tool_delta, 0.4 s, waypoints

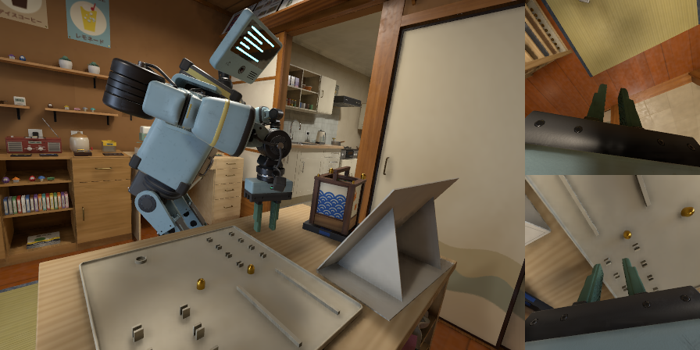R 28 243 572, 0 100 1, -90 0 -43, 32. L 77 120 1528, 0 100 0, -3 0 100, 20. Base. Camera 360, 2 19 98, 100 -9 0

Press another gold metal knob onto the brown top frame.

R521539557500501497500 L500500501500500500500 B500500500
